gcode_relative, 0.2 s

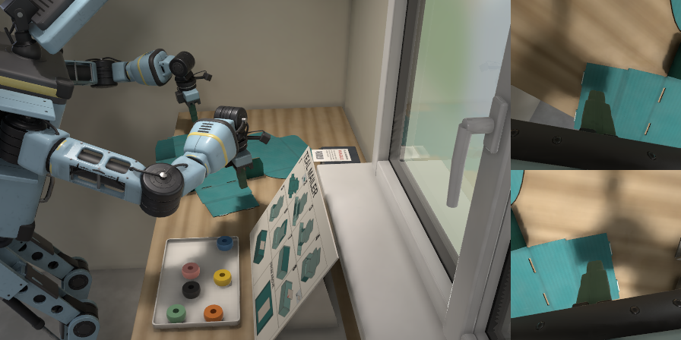R 590 -236 73, 13 0 -99, -1 -100 0, 0. L 592 251 71, 12 0 -99, -1 -100 0, 0. Base. Camera 152 -1449 876, 32 80 -51, 93 -38 -2

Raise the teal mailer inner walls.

T1 G91 G1 X-22.5 Y-31.7 Z-15.9 A0.2 B4.6 C0.0 S0.3
T2 G91 G1 X-21.0 Y32.0 Z-15.5 A0.0 B4.5 C0.0 S0.0
